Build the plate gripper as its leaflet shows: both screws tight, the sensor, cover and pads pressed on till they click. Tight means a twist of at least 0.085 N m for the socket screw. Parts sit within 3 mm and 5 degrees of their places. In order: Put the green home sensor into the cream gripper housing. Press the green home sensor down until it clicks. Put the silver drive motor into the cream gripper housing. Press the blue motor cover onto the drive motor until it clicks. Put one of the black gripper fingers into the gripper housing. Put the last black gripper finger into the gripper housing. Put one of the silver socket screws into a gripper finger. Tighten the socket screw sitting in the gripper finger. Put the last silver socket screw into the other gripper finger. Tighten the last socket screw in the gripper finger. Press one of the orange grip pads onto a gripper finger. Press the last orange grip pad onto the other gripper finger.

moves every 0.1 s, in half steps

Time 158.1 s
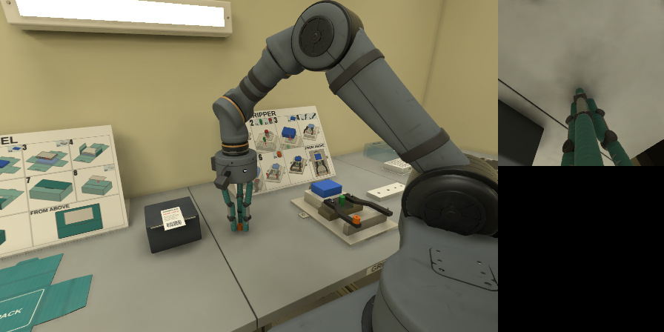C520 R490591385500600500591500541016e531488354

hold
hold
hold
hold
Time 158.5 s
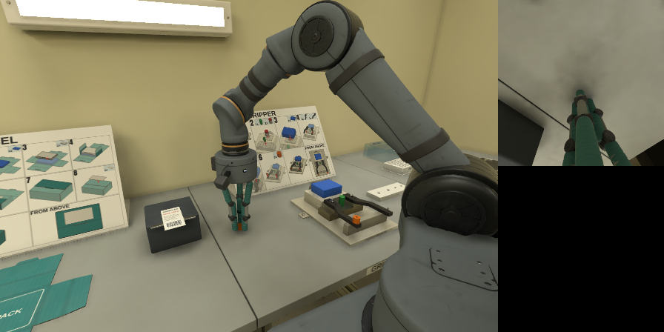C520 R490591385500600500591500541014e531488354

hold
hold
hold
R503480501
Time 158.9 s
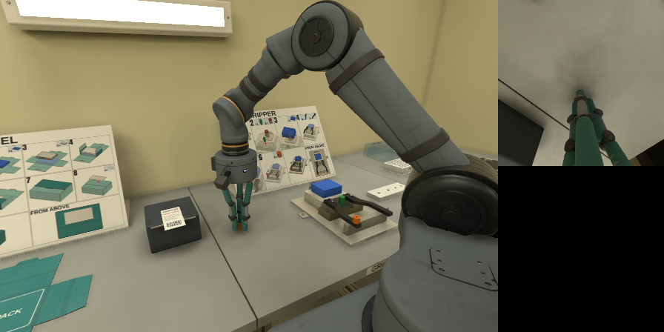C520 R490591385500600500591500541013e531488354

R507458501504502503500
R527436500511504514500
R555426500520506524500
R587434500529508533500
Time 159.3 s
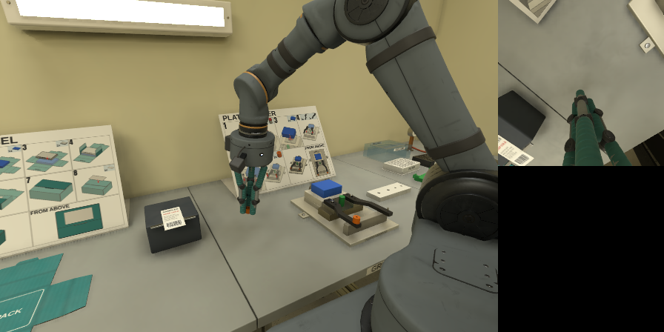C520 R498577385487598512592507539013e545480345

R604454499534510535500
R611474500534512528500
R615484498528512517500
R619492498517514503500
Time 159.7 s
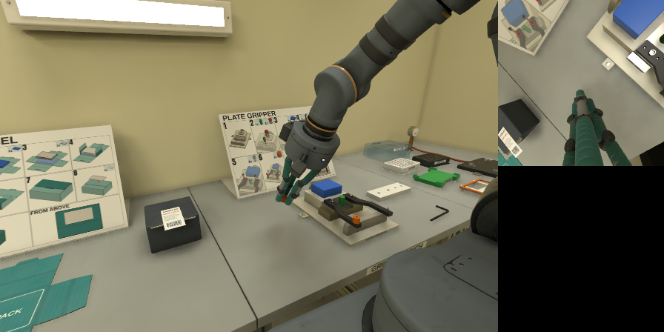C520 R523572385472589536593515533013e571472323

R621498497510516493500
R622500499506516486500
R623500498503518483500
R625502498495518480500
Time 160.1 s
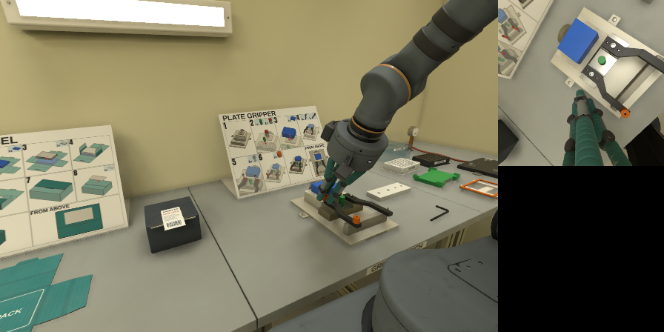C520 R549572384485589542597506522013e581471312

R627502497484518476500
R625502498467516478500
R617502495456514481500
R601504494453510489500
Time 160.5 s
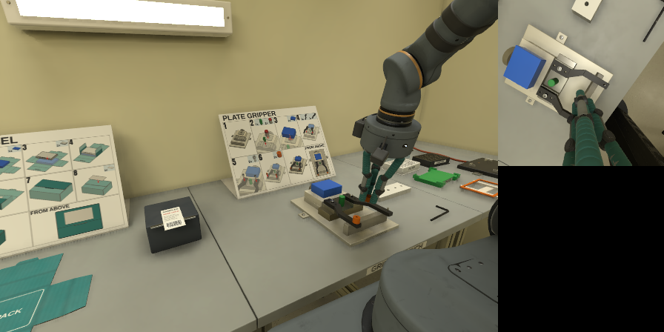C520 R571572383499597524599498513013e583471315

R585504492455508495500
R557510495469506500500
R528518498482504500500
R511514499493502499500
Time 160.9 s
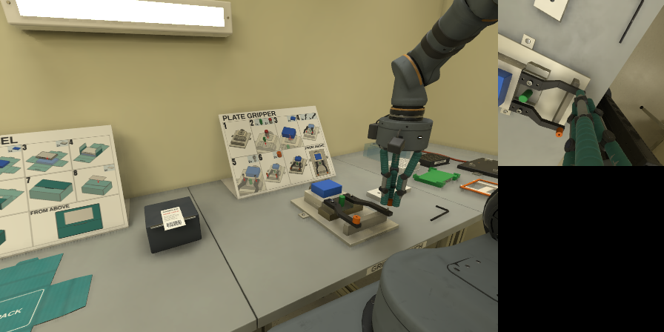C520 R585575382500600500600500508013e585474328

R503506501
R500502500
hold
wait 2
R499502503
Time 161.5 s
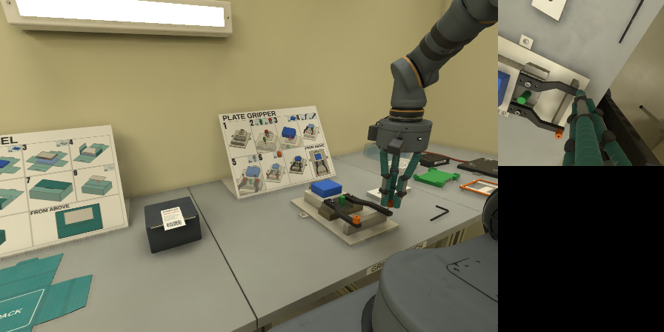C520 R585575382500600500600500508014e585475329

R497502504
R496502502
R498502501
R500504500
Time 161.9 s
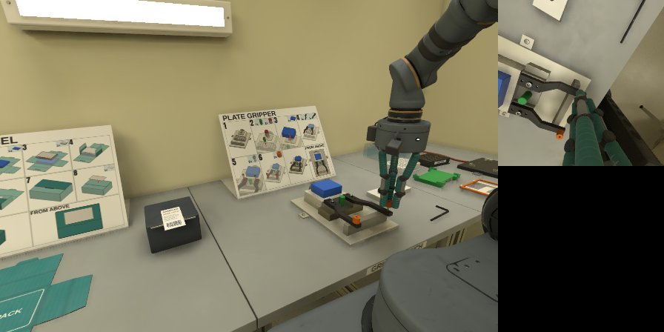C520 R584576382500600500600500508014e585475330

R500508500
R500508500
R500508500
R500510500
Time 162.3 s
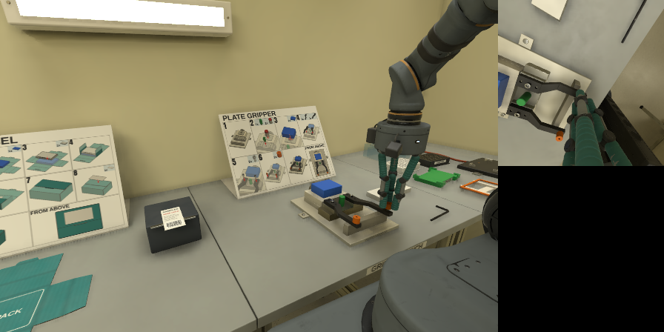C520 R584577382500600500600500508014e585475331

R500508500
R500504500
hold
hold
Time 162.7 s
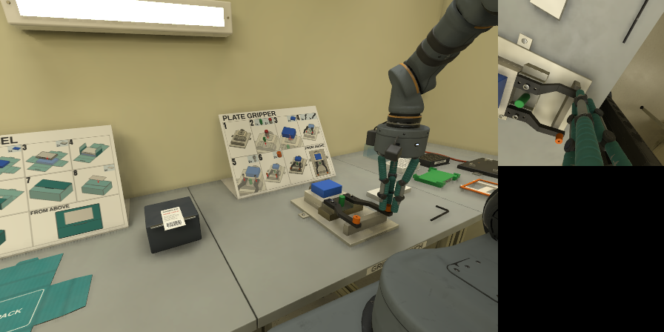C520 R584578382500600500600500508014e585475331

hold
R500506500
R500512500
R500516500
R500522500
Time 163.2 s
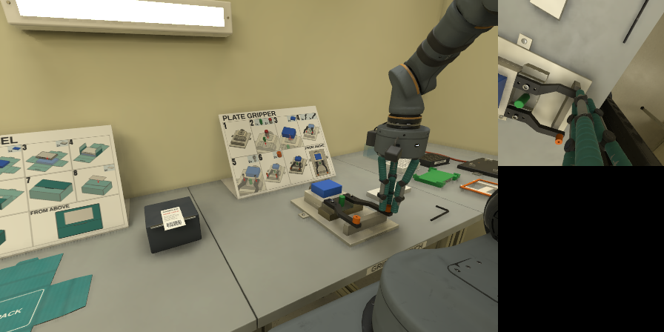C520 R584579382500600501600500508014e585475331

R501522502
R499524503
hold
hold
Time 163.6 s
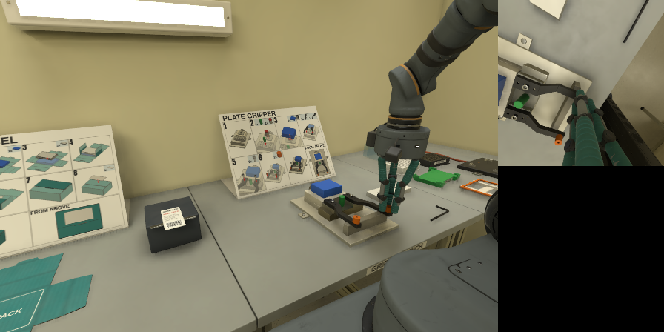C520 R584579382500600501600500508014e585475331

R499514503
R498504501
R498502501
hold
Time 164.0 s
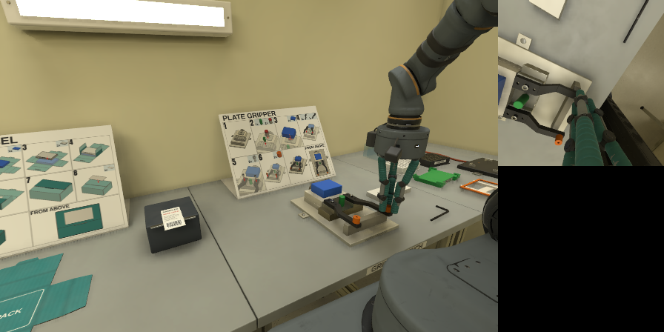C520 R584579382500600500600500508014e585475331

hold
R499500503
R499498503
R499496503
R498496501500500500510
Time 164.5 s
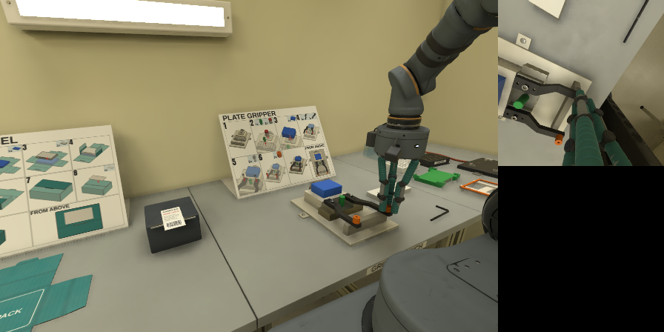C520 R584579382500600500600500508014e585475331

R498494501500500500508
hold
hold
R502502499
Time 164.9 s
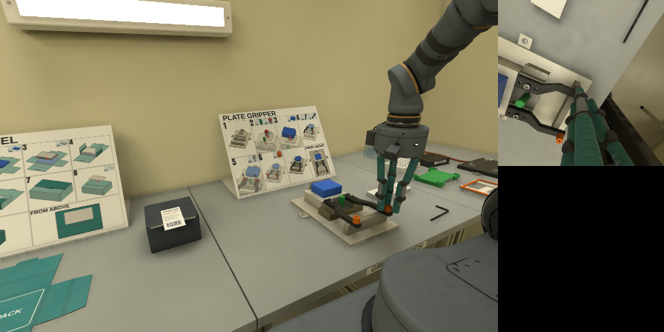C520 R584578382500600500600500508022e584475331

hold
hold
hold
R500480500
R501454502504502500538
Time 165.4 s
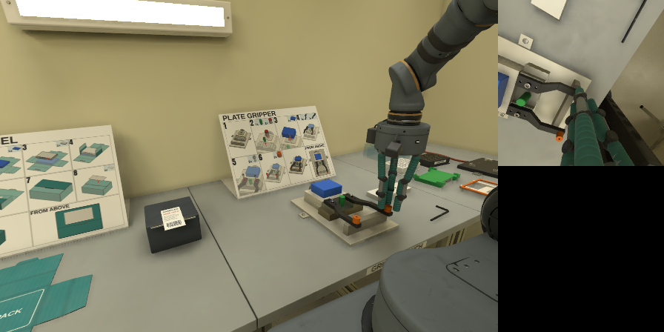C520 R584575382500600500600500508022e584475330

R503422507514508498500
R510398511525514497500
R520388524537518498500
R532394534544520499500
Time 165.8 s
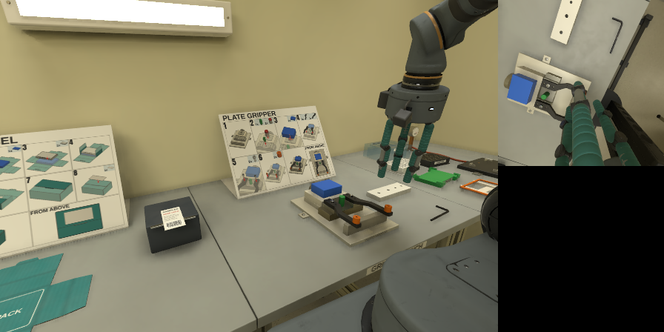C520 R587554386503598522600498497051e584471314

R547422546547518500500
R551456551542516500500
R536490538528512502500
R518510520514508502500
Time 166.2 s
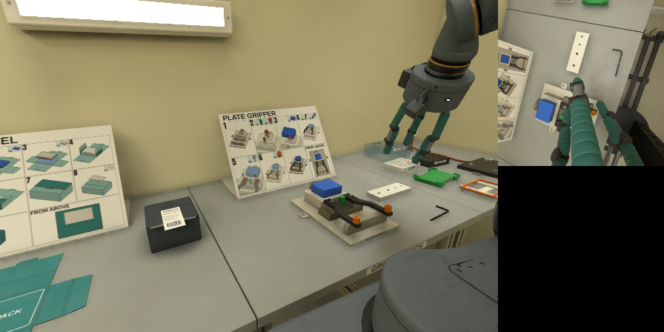C520 R595546394505589545599501486060e585470303

R507516505
R503510501
hold
hold
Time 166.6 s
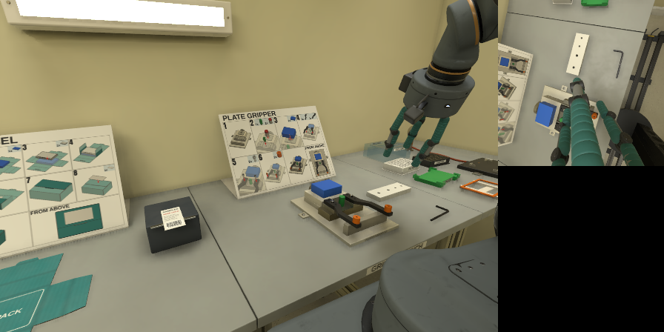C520 R596548395506588546599501485060e585470303

hold
hold
hold
hold
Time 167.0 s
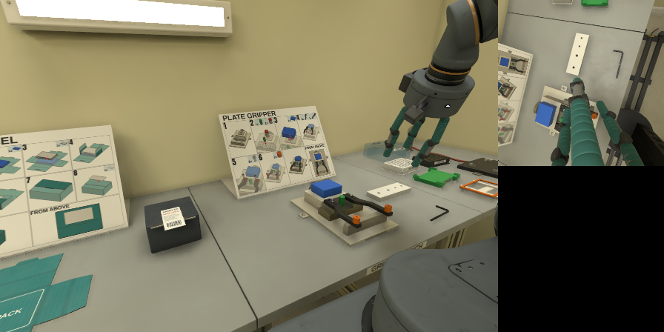C520 R596548395506588546599501486060e585470303

hold
hold
hold
hold
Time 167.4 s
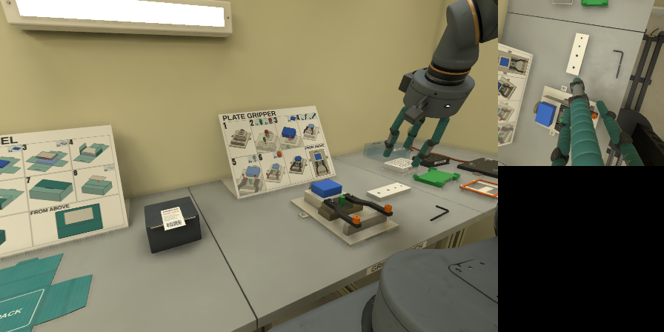C520 R596548395506588546599501486060e585470303

done
